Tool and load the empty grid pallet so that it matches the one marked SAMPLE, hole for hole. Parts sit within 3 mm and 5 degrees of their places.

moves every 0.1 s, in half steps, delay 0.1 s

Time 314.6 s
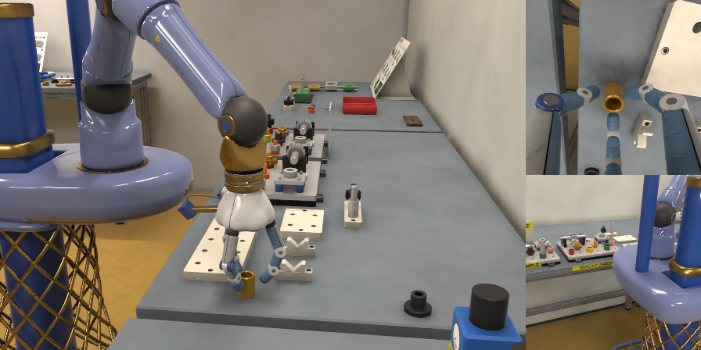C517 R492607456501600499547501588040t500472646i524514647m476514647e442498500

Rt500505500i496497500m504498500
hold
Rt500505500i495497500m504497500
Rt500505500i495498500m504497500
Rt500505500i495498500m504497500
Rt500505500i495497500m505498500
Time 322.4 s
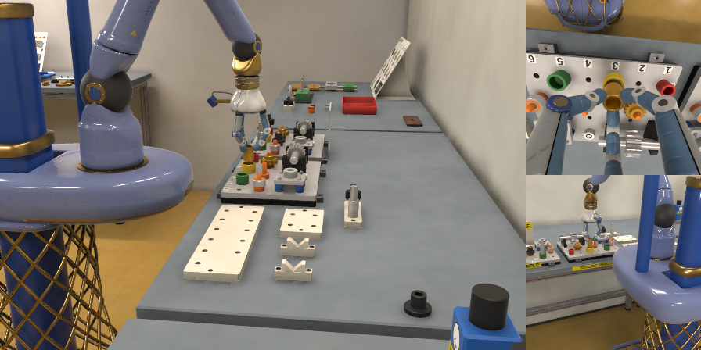C517 R489592605500600499554501584022t500481646i516509646m483509646e450472560

R501502498
R503504500
R503506500500500503500
R502506501
R502506501
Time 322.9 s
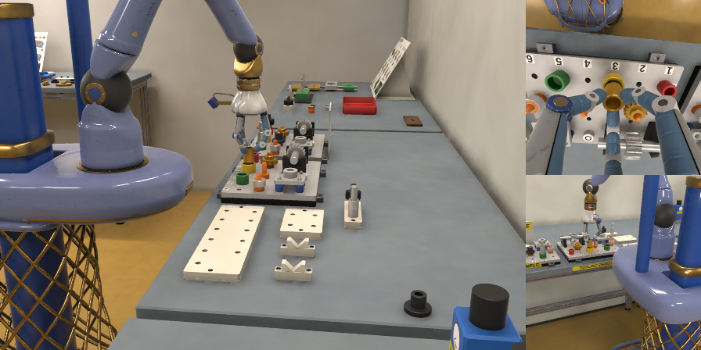C517 R490593605498600499554501584022t500481646i516509646m483509646e452473560

hold
R502502501
hold
hold
hold
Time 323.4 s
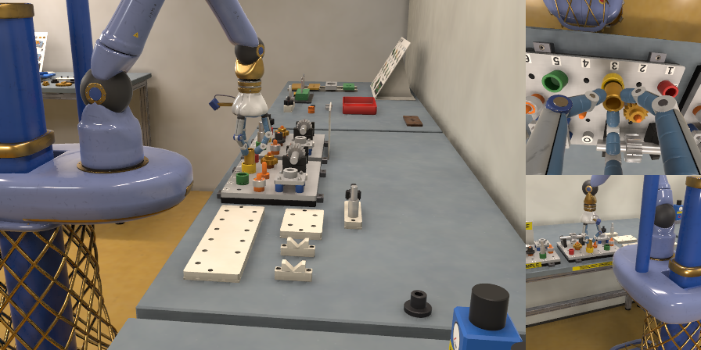C517 R490594605498600499554501584022t500481646i516509646m483509646e453473560

hold
R498500499
R498502499
R498504499500500503500
R500508500
R500508500500500500500
R499508502
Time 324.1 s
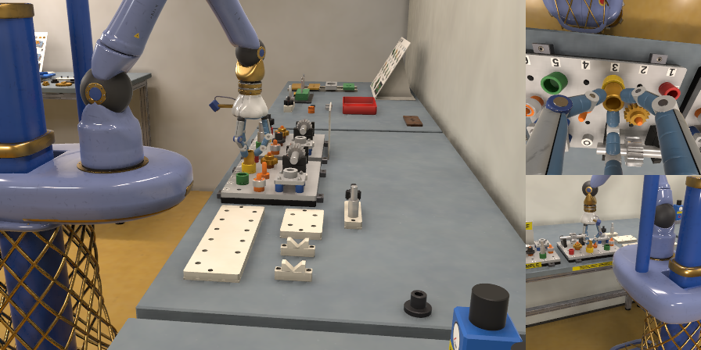C517 R490595605497600499554502584022t500481646i516509646m483509646e454474560

R500508500
R501510498
R501510498
R500510500i481489489
R500510500
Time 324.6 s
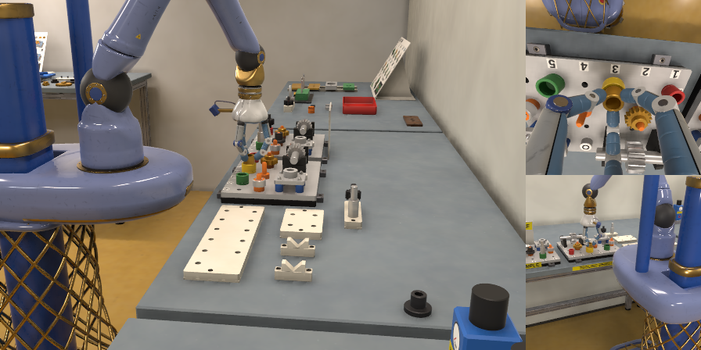C517 R490598605498600499554502584022t500481646i516509646m483509646e456475561

R501508498
R500498500
R501498498
hold
hold
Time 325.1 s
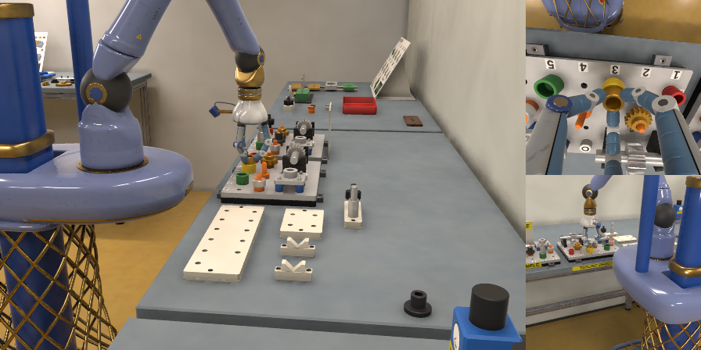C517 R490599605498600499554502584022t500481646i517509646m484509646e457475561

hold
R500500500
Rt500513493i483491491m516491491
Rt500506498i493496497m507496497
Rt500499500i501500500m499500500
Rt500499500
Rt500498500i501501500m499501500
Rt500498500i501501500m498501500
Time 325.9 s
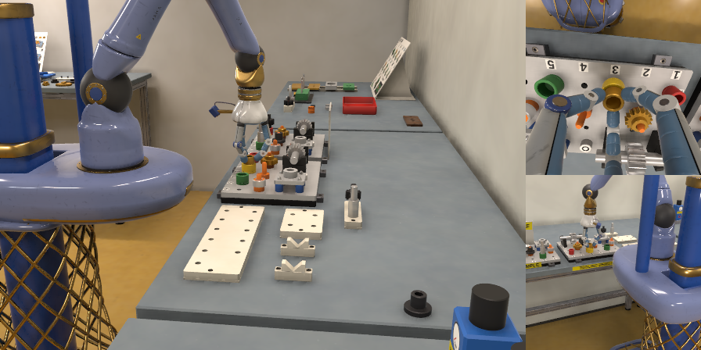C517 R490599605498600499554502584026t500479646i519510647m482510646e457475561

Rt500496500i504503500m496502500
Rt500494500i506504500m494503500
Ri505503500
hold
Ri501501500
hold
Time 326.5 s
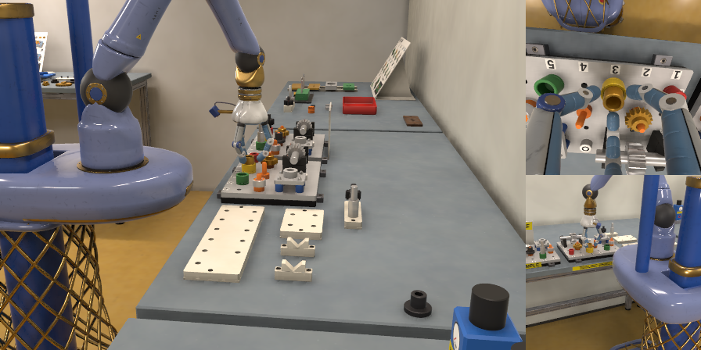C517 R490599605498600499554502584040t500472646i525514647m476513646e457475561

Rm500501500
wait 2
R500496500
R500490500
R500486500
R499486502
R499484502
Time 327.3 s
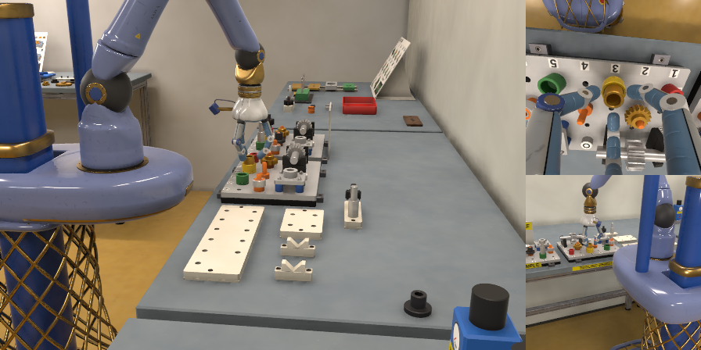C517 R490597605498600499554502584040t500472646i525514647m476514646e456475560

R500480500t500497500i502502500m497501500
R500476500500506500500t500495500i504503500m495502500
R500474500500512500500i504502500
R503474500500518500500
R510474500500524500500
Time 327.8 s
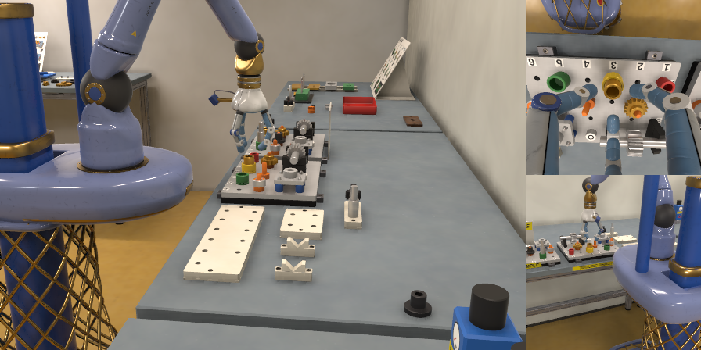C517 R490591605498600499559502581049t500468646i528516647m472516646e451472560

R518482504500528500500
R525490507500528500500
R529496508500528500500
R531498509498530499500
R534500509498532499500
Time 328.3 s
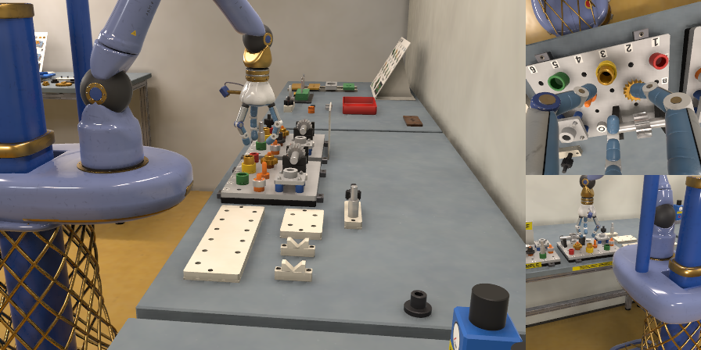C517 R496587606498600500578502562050t500467646i529516647m471516646e451472561

R534500509500532500500
R532500508500530500500
R531500509498530499500
R531502509500530497500
R529502508500530497500
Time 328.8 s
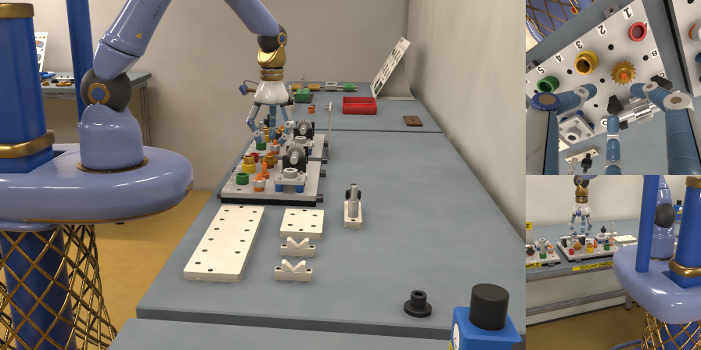C517 R505587609498600499593502537050t500467646i529516647m471516646e457475564

R529500508500530500500
R529498508500530500500
R529498508500528497500
R528498507500526497500
R526498505500524500500
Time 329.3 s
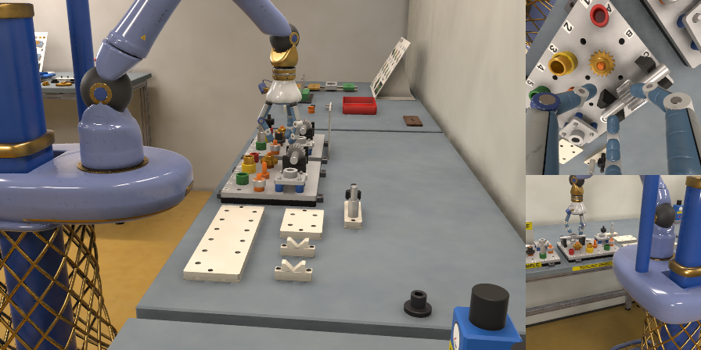C517 R514587611499600499600501510050t500467646i529516647m471516646e461478567

R523500506500524500500
R522500505500522497500
R519500505500520497500
R516504502500514500500
R513508503500508500500
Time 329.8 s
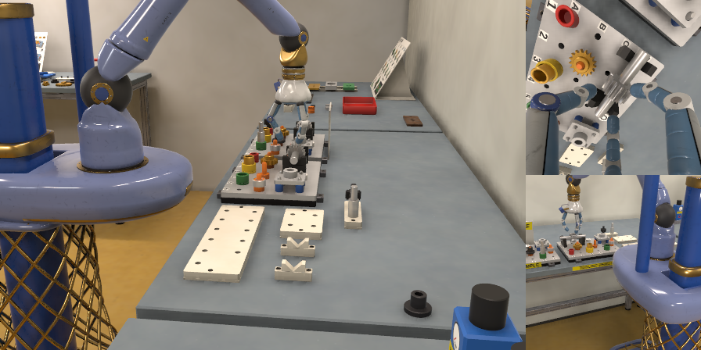C517 R520587613499600499599501489050t500467646i529516647m471516646e464481570

R509508502
R503508500
hold
hold
R500500500
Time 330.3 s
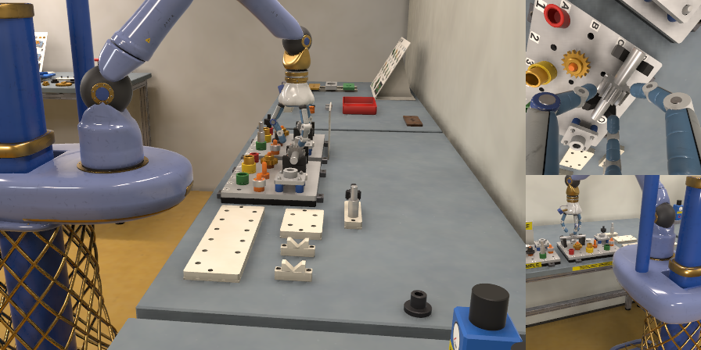C517 R522589613499600499599501487050t500467646i529516647m471516646e466482570

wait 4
R500504500
R500508500
R501512498
R501512498
R500510500
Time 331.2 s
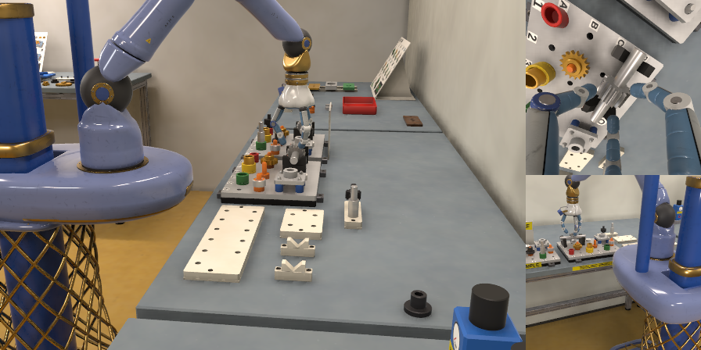C517 R522591613499600499599501487050t500467646i529516647m471516646e467483571

R500510500
R500510500
R502510501
R500510503
R500510500
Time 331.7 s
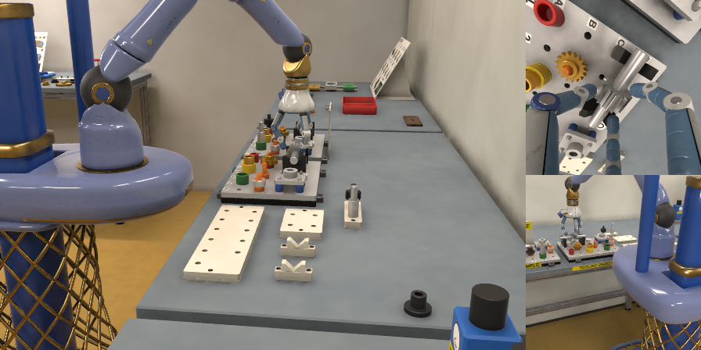C517 R522594613499600499599501487050t500467646i529516647m471516646e468484571

R500508500
R500504500
hold
hold
Rt500502500i497499500m502499500
Rt500505500i495497500m504498500
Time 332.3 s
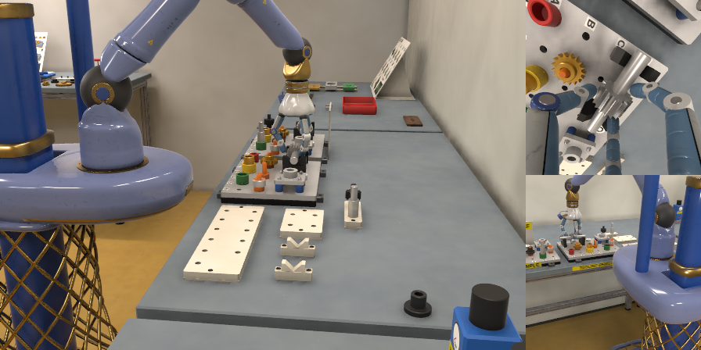C517 R522596613499600499599501487050t500467646i529516647m471516646e469485572

hold
Rt500505500i495497500m504498500
Rt500499500i495497500m504498501
Ri495497500
Ri494496499m504497500
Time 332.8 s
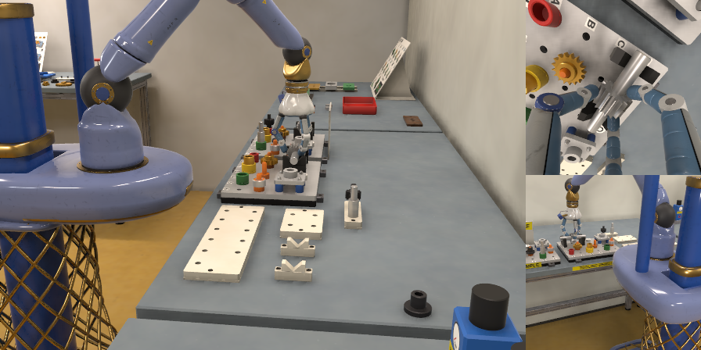C517 R522596613499600500599501487041t500470647i523514647m476514647e469485572

Ri494496499m505497499
Ri494496499m502499499
Ri495495499
Rt500507498i492494496m508495497
Rt500518494i480487488m521487489
Rt500527488i469480478m532481479
Rt500528487i467478475m534480476
Ri468478475m533479476
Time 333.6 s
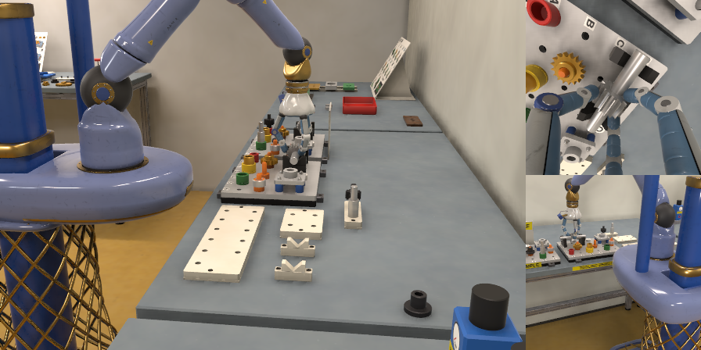C517 R522596613499600499599501487034t500472646i518513647m479513647e469485572

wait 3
R498496499
R498494499
R498492499
R500490500
R500488500
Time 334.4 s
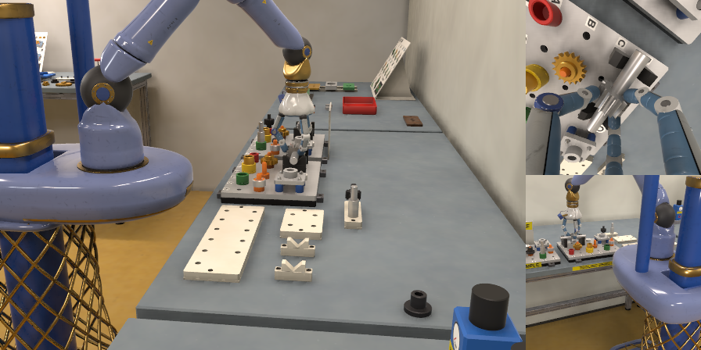C517 R522595613499600499599501487034t500472646i518513647m480513647e469485571

R500490500
R500492500
R500492500
hold
R498492499
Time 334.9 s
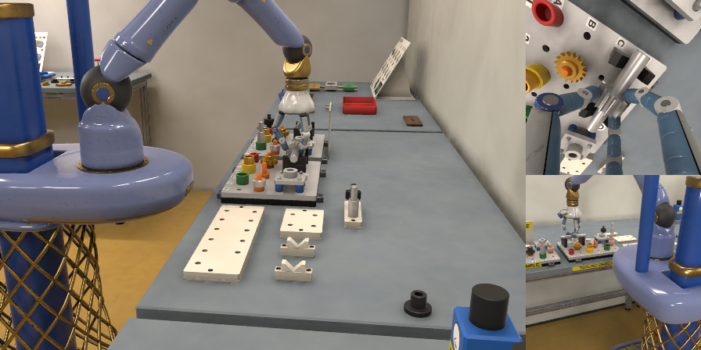C517 R522594613499600499599501487034t500472646i518513647m480513647e468484571

hold
R500494500
hold
hold
R499498502497502500500
R499500502
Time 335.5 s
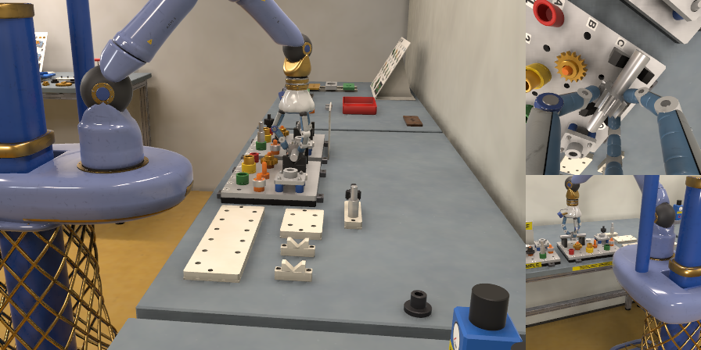C517 R522594613499600499599501487034t500472646i518513647m480513647e468484571

R500500500497500500500
R501498498
R500498500
hold
hold
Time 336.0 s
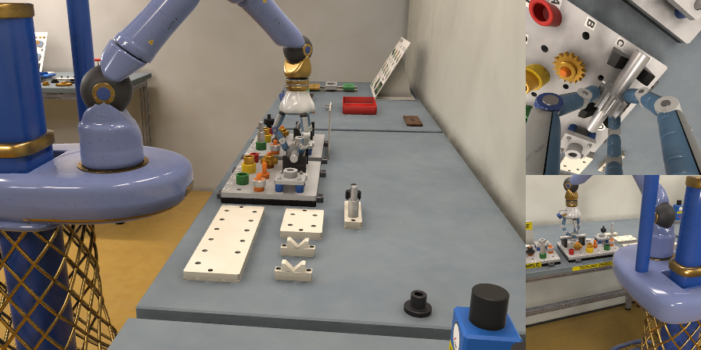C517 R522595613499600497599501486034t500472646i518513647m480513647e469485572

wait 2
R500496500
R499498502
R497500500t500525488i468477474m532478476
R497500500
R498500499
R498500499e507504495
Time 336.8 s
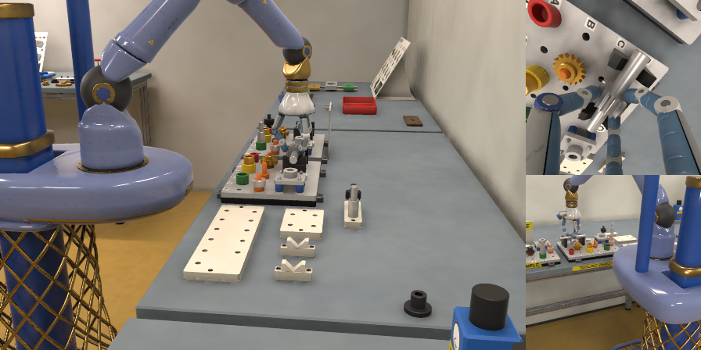C517 R522596613499600498599501486034t500472646i518513647m480513647e469485573

R498500499
R498502499
R498504499
R498506499
R498496499
hold
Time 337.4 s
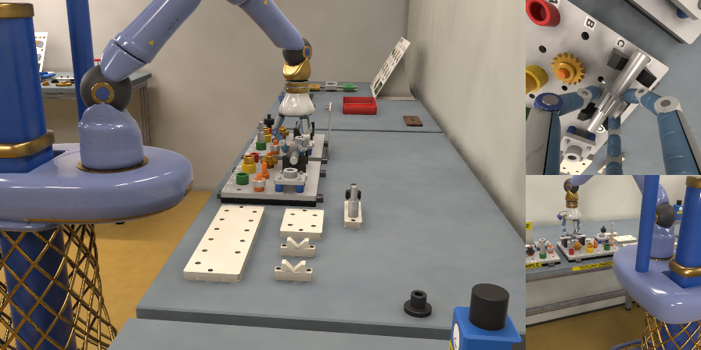C517 R522596613499600498599501486034t500472646i518513647m480513647e470485572

hold
hold
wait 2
R497500500t500513495i482487489m518488490
Rt500499500i499500500m501500500
Ri501500500m499500500
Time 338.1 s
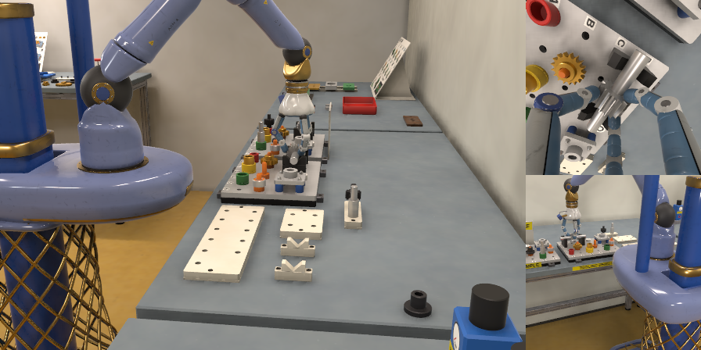C517 R522596613499600498599501486034t500472646i518514647m480514647e469485572

Rt500498500i501501500m499501500
R500500500t500498500i501501500m499501500
Rt500497500i502501500m498501500
Rt500497500i503502499m497502499
Rt500499500i503501499
Rt500502500m498501500
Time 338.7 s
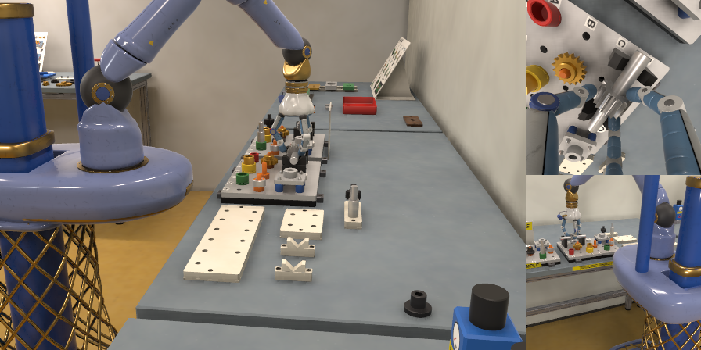C517 R522596613499600498599501486043t500467646i521516647m476516647e469485572

Rt500502500i506502500m497501500
Ri505501500m497500500
Rt500499501i504500500
hold
hold
R500492500
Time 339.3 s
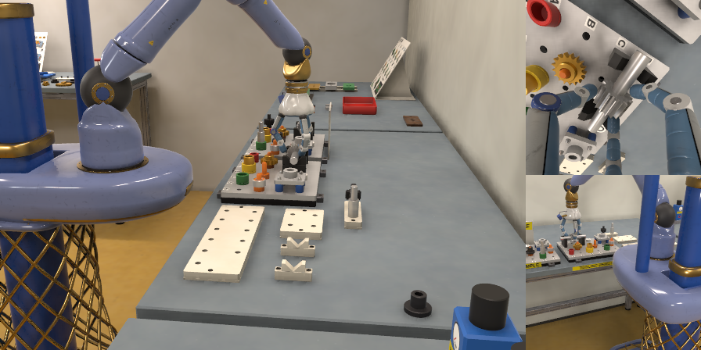C517 R522596613499600498599501486048t500468647i527517646m472516646e470485572

R501482498
R501476498
R502472501
R502470501
R502470494
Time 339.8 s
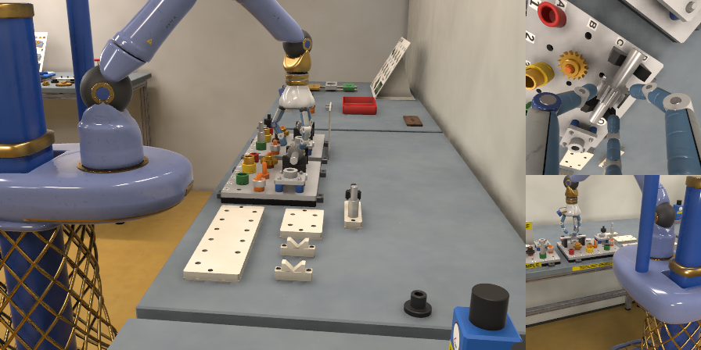C517 R522590613499600498599501486048t500468647i527516646m472516646e468484571

R508476481
R514484470500498500500
R518492461500494500500
R520496455500492500500
R518500451500490500500
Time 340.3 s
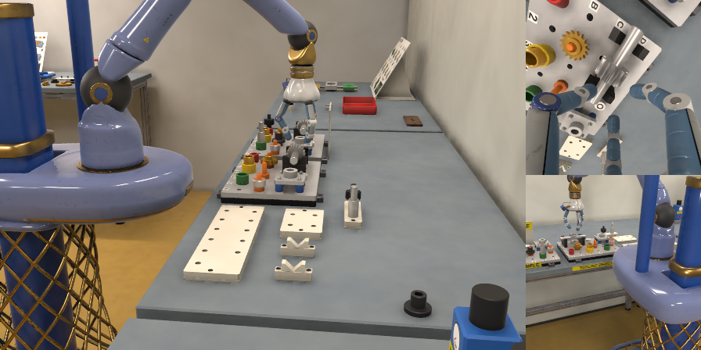C517 R525586606499600498599501489048t500468647i527516646m472516646e466482568

R517502450500488500500
R520500449500488500500
R523500449500488500500
R522500446500488500500
R522500446500488500500
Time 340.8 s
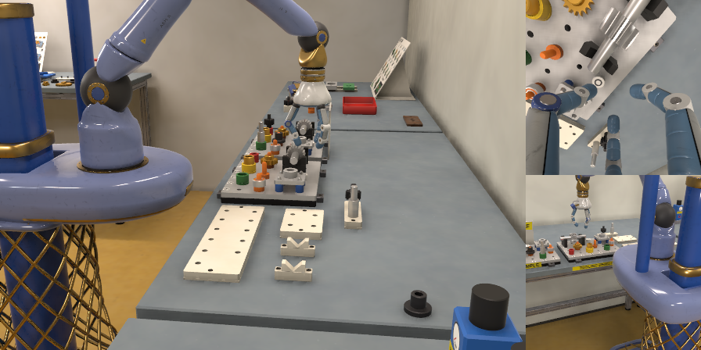C517 R531586592499600498600501500048t500468647i527516646m472516646e467482561

R522498446500488500500
R522498446500488500500
R522498446500488500500
R521500448500488500500
R518502451500488500500
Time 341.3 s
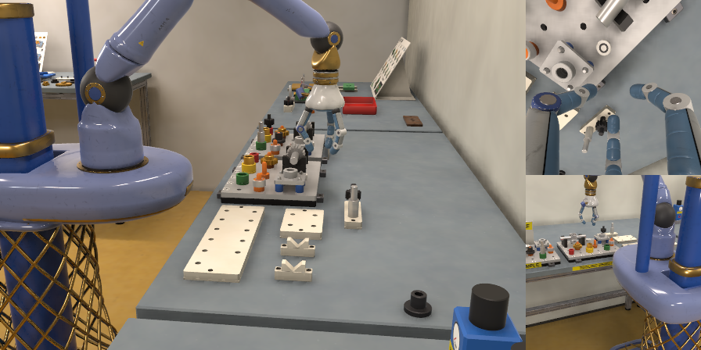C517 R537586578499600498599501512048t500468647i527516646m472516646e468484554

R518500451500488500500
R520500449500488500500
R520500449500488500500
R520500449500488500500e506514469
R520498449500488500500
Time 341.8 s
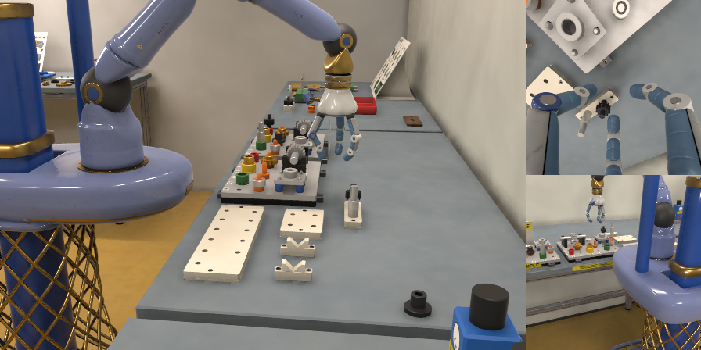C517 R542586564499600499597501523048t500468647i527516646m472516646e470487548

R519498454500488500500
R518500458498490499500
R517500460498492499500
R517502462500492500500
R512512469500492500500
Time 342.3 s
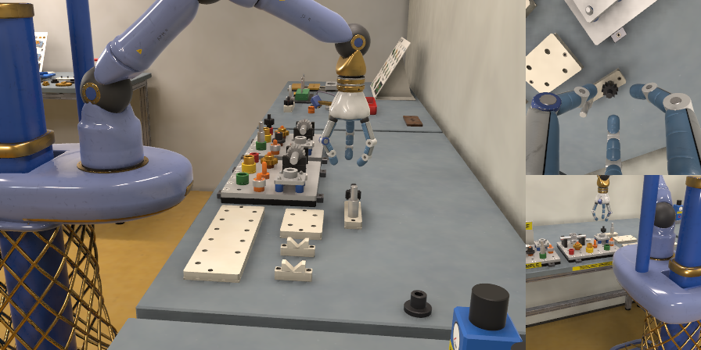C517 R547586552499600499594501533048t500468647i527516646m472516646e472491541

R509520479500492500500
R506522489
R502524497500498500500
R500520500
R500516500
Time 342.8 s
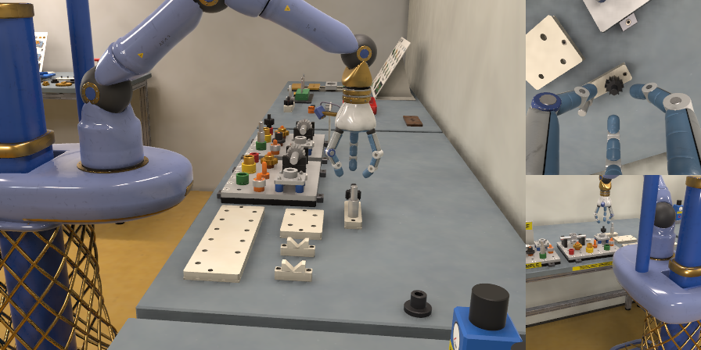C517 R549591548499600499593502537048t500468647i527516646m472516646e475495538

R500510500
hold
hold
hold
R500502500501498498500
R503506500501494498500
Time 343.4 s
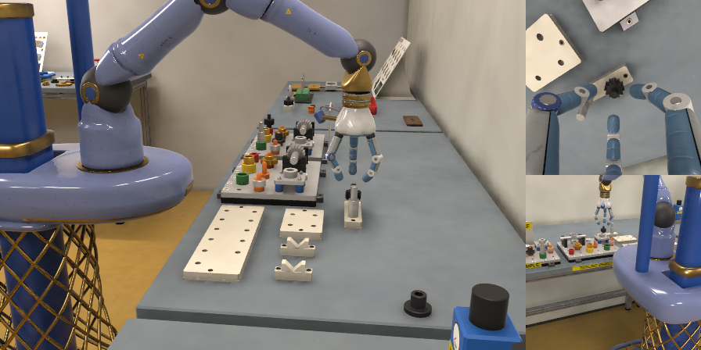C517 R549593548499600499593502537048t500468647i527516646m472516646e476496538

R503508500500492500500
R500510500500494500500
R500510500500494500500
R500510500500492500500
R500512500500492500500
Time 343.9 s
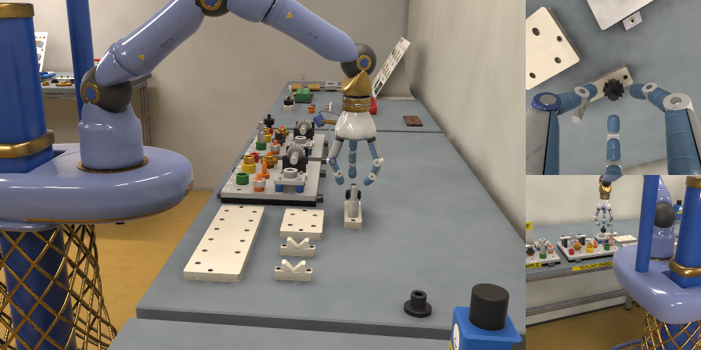C517 R549595548499600499590501543048t500468647i527516646m472516646e477497538

R498512499500492500500
R498510499500492500500
R500510500500492500500
R500510500498494499500
R500510500498494499500
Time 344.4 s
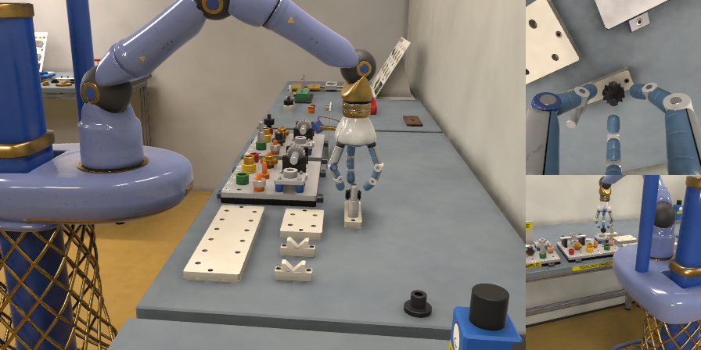C517 R549599548499600499587501550048t500468647i527516646m472516646e477498537

R500510500500492500500
R502512501500492500500
R502512501500492500500
R502512501500492500500
R501512498500492500500
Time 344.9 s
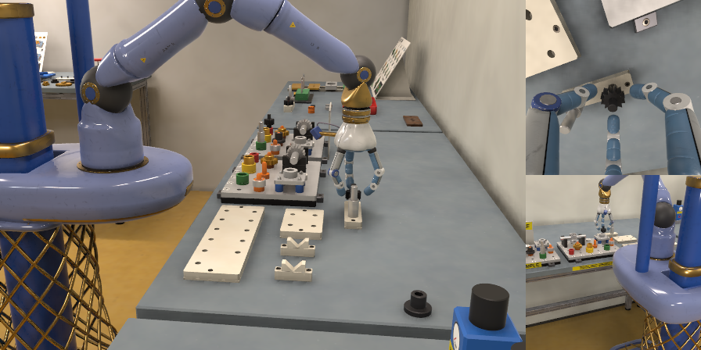C517 R549602548500600499583501556048t500468647i527516646m472516646e478500537

R501510498500494500500
R500508500500494500500
R500506500
hold
hold
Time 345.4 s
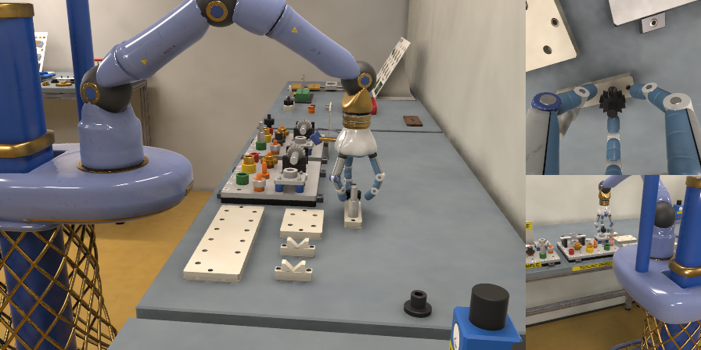C517 R549604548500600499580501560048t500468647i527516646m472516646e479502536

hold
Rt500505500i496497500m504497500
hold
Rt500505500
Rt500505500i496497500m504498500
Rt500505500i496498500m504498500
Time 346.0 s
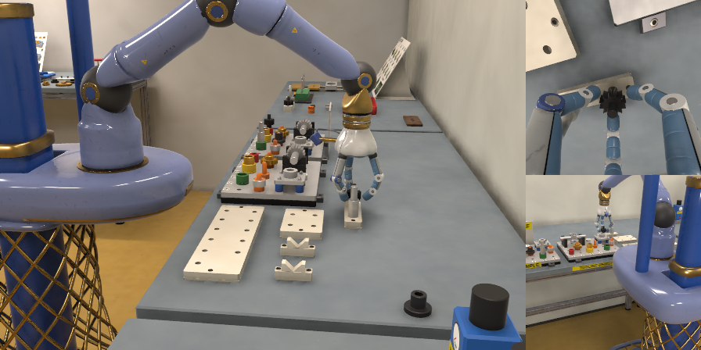C517 R549604548500600499580501560039t500473647i524514646m476514646e479502536

Rt500505500i496498500m504498500
Rt500505500i496498500m504498500
Rt500505500i496498500m504498500
Rt500500499i500499500m504498500
Rt500506497i493496497m506496497
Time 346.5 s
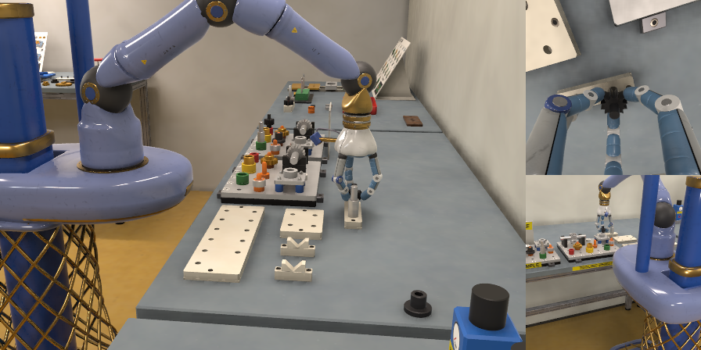C517 R549604548500600499580501560029t500479647i520512647m480512647e479502536

Rt500513494i485491492m514491492
Rt500519491i478487487m521488487
hold
Rt500517492m519488489
hold
hold
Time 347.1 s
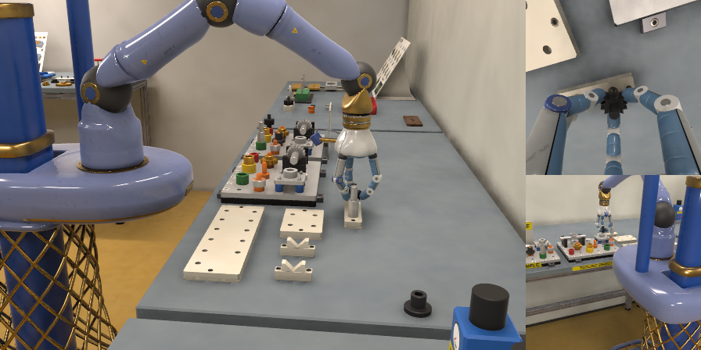C517 R549605548499600499580501560025t500480646i518511646m482511645e480502536

R500496500
R500490500
R498486499
R498486499
R500486500
R500486500
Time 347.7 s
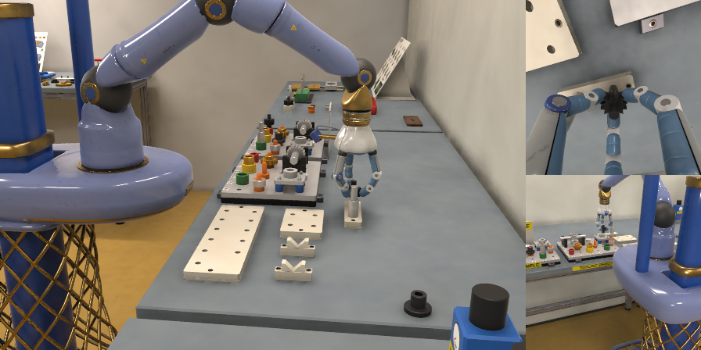C517 R549602548500600499580501560025t500480646i518511646m482511645e479501536

R498486499
R498488499
R500490500
hold
hold
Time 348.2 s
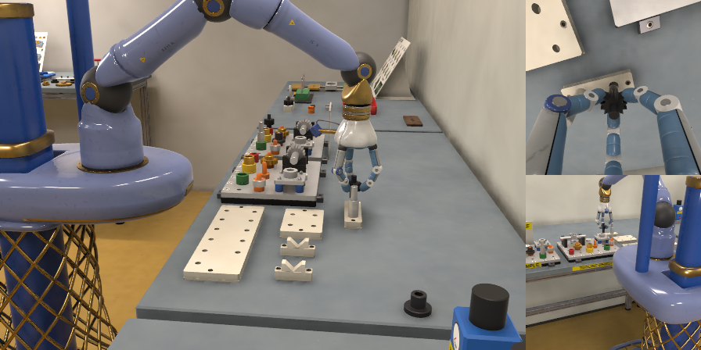C517 R549599548500600499580501560025t500480646i518511646m482511645e478499536

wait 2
R500492500
R498484499
R500478500
R500476500
R502472501
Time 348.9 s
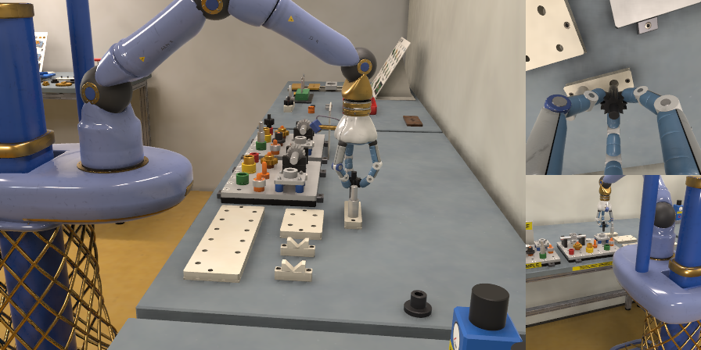C517 R549597548500600499580501560025t500480646i518511646m482511645e477498536

R502468501
R502462501
R499460502
R496458505e487486497
R493460509
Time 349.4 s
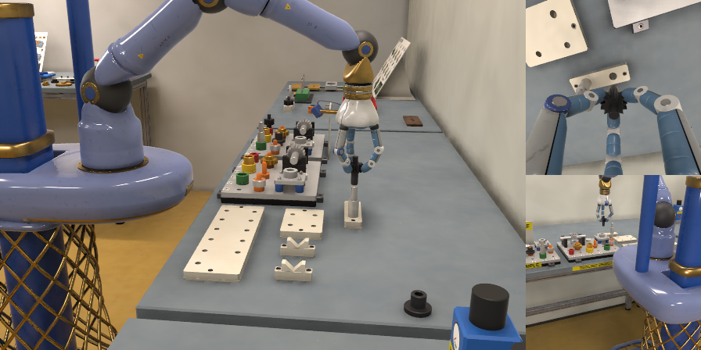C517 R549588548500600499580501560025t500480646i518511646m482511645e475495537

R485472519
R478486531
R472494539
R469496542i481487488m518487489
R468496544
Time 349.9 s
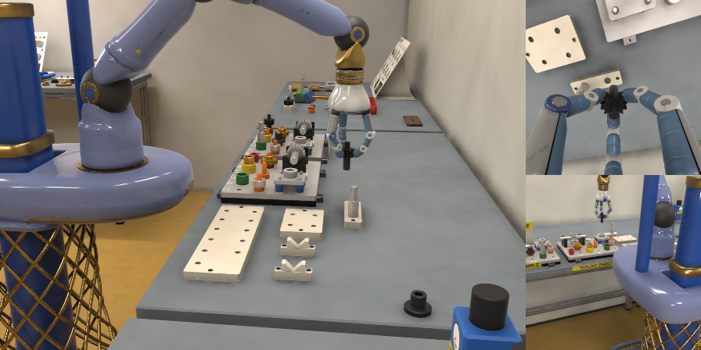C517 R545582554500600499580501560025t500480646i518511646m482511645e470489539

R468498544
R468500546
R467500548
R466500550
R466498550
